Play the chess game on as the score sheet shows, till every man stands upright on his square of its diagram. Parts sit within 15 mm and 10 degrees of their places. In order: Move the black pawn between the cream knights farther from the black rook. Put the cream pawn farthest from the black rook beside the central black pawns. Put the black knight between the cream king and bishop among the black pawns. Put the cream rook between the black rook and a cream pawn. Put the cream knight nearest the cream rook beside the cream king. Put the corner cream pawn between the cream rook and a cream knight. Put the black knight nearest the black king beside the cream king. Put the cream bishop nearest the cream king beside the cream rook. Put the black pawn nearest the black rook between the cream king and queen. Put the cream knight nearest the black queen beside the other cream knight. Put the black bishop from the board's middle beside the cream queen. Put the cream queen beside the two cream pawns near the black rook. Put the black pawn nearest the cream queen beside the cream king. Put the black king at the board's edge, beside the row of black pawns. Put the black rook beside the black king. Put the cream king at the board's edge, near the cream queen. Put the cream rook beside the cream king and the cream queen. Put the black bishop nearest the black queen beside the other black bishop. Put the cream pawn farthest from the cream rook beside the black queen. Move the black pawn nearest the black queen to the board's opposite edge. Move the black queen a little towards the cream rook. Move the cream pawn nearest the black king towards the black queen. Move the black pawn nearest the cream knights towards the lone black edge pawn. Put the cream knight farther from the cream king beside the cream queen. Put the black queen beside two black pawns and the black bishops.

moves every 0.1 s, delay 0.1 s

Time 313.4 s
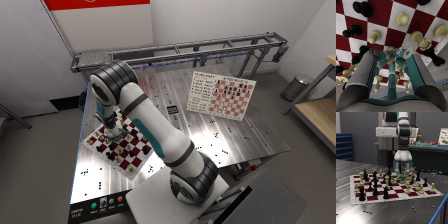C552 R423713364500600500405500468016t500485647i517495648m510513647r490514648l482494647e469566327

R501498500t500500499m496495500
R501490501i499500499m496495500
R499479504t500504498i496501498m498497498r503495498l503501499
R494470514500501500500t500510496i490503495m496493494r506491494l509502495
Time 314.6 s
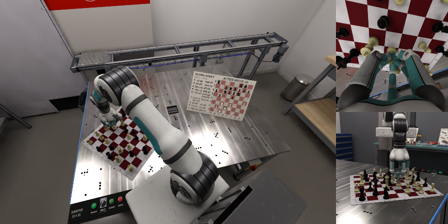C552 R411709387500600500403500477007t500490646i513496645m506508646r493513646l485494645e467579336

R501503500r506485491l511509493
R501499500500500501500
Rt500512493m493488492l510510493
hold
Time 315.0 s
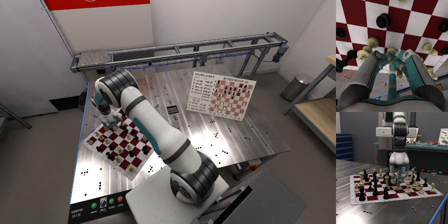C552 R410712387500600500402500478007t500490646i513496645m506508646r493513646l485494645e466580336

Rt500509495i491503495m494491494r504489494l508507495
R502502499t500503498i497501498m498497498r501496498l503502498
R502504500t500499500i501500500m500500499r499500500l500499500
R501503500m501500500l499500500
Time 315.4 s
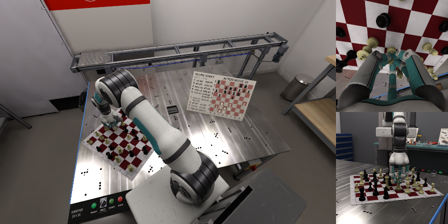C552 R410712387500600500402500478009t500489646i513496645m506509646r493514646l485494645e466580336

Rt500499500i501500500m500501500r499500500l499500500
Rt500499500i501500500m500501500r499501500l498500500
Rt500497500i502499500m501502500r498502500l497500500
Rt500491499i507497500m506507499r495505499l492499500
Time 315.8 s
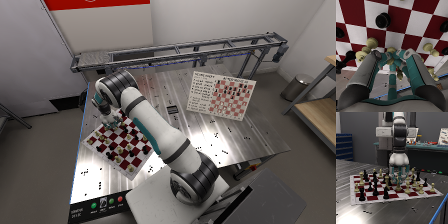C552 R410713388500600500402500478012t500487647i515496646m507510646r492516647l483492646e466581337

Rt500486499i512495500m508511499r491508499l487498500
Rt500490500i510496501m507509501r493506500l489498501
Ri505498501r496503501l495499501
R502497500i500500501r500499501l500500501
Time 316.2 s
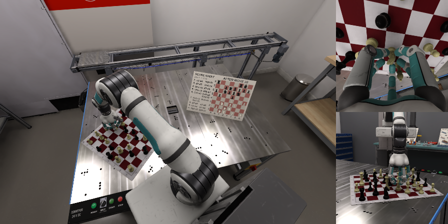C552 R410713387500600500402500478034t500475646i525492646m514519646r484522646l472491646e466581337

R501487499l502501500
R499476498t500501500m499498500r501499500l501500500
R491467492t500505500i496501500m497496500r502497500l503501500
R482464485i495502500r503496500l504501500
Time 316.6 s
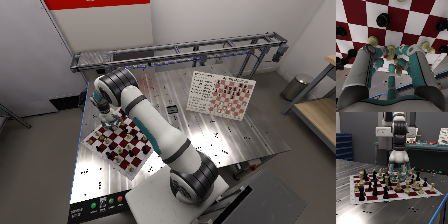C552 R409706387500600500402500478034t500475646i524492647m514520647r485521647l473491646e467575334

R471472478r503496500l504501500
R463484473l505502500
R460494470l505502500
R460498470t500501499i498501499m499498499r501498499l501501499
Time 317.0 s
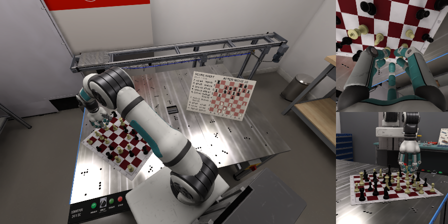C552 R395696377500600500402500478025t500479647i520494647m512516647r488517647l477493647e462575327

R461502471t500501500i499500500m501500500r500499500l503501500
R463506472t500500501m501500500
R471509478t500500501i501500500m500501500
R482511485l501500500
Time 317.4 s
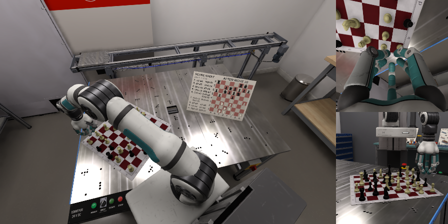C552 R378698364500600500402500478024t500480647i519494647m512516647r488516647l480494647e454583321

R492507492
hold
hold
hold
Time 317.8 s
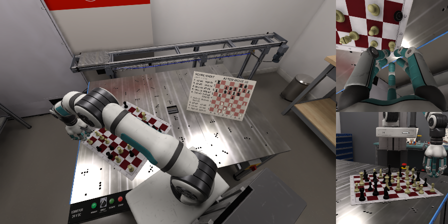C552 R375701361500600500402500478024t500480647i520494646m511516646r488516647l481494647e452585321

R501511500
R501523500
R502527500
R502522500t500503500i499500500m500499500r501499500l502500500
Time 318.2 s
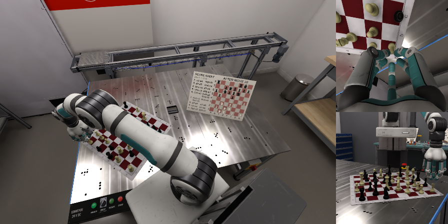C552 R375708361500600500402500478024t500480647i520494646m511516646r488516647l481494647e451591322

R502516500t500506500i496501500m498496500r503496500l505501500
R501510500
R501504500t500506500i496501500m497496500r503496500l505502500
Rt500506500i495501500m497496500r504496500l505502500
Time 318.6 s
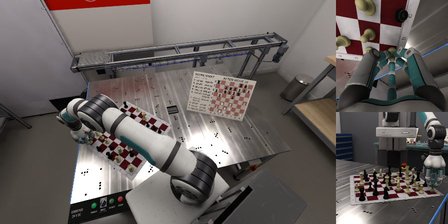C552 R375715361500600500402500478016t500485647i517495646m510514647r490513647l485495647e450594322

Rt500506500m497496500r504496500l505502500
Rt500501499i495501500m500499500r504495500l505502500
R502497500i495502500m500500499r501499499l506502499
R503489500i497501500l507502501
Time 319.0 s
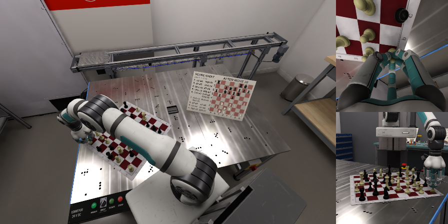C552 R375715361500600500402500478011t500488648i513496647m509512648r492511648l488496648e450594322

R507479500t500507497i495502496m495494496r505493495l507502496
R518471501t500511495i489503492m491489493r508488492l512504491
R529467503t500514493i484505489m489485490r511484489l516505486
R538471504
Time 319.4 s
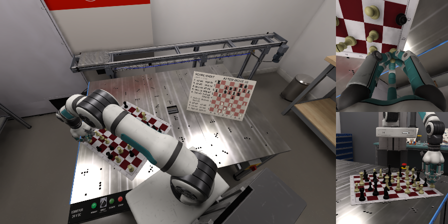C552 R380705362500600500402500478009t500490647i512496646m508511646r493510647l490497648e455581322

R544480504m490486491l516504489
R548490505t500512494m490487491
R549496505
R549502505
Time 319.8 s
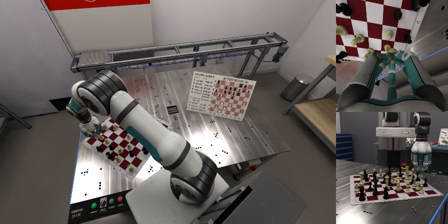C552 R399698364499600500402499478008t500490647i512496646m508511646r493510647l490497647e465567322

R547508504
R540520503
R531529503
R518529502
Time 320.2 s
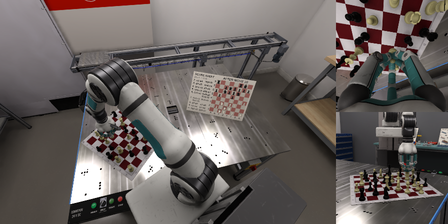C552 R417705366499600500402499478008t500490647i512496646m508511646r493510647l490497647e469565326

R507524500
R502513500
hold
hold
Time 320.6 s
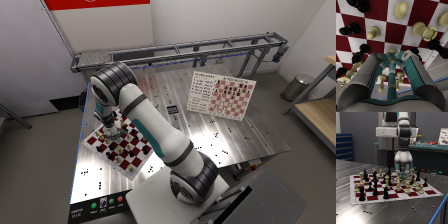C552 R420714366500600500402500478008t500490647i512496646m508511646r493510647l490497647e468569328

hold
R501502499t500509495i489504493m492490493r508489493l513503492
R501504499t500503499i496501498m497497498r503496498l504501498
R501503500t500499500i501500500m500501500r500501500l499500500
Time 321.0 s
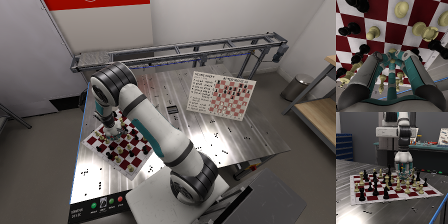C552 R420715366500600500402500478008t500490647i512496646m508512647r493510647l489497647e467569329

hold
Rt500499500m501500500r500501500
Ri500500499m500500499r499500499l499500499
Rt500497499i503499499m502502499r498502499l497499499
Rt500491499i507497499m504506499r496505499l494497499
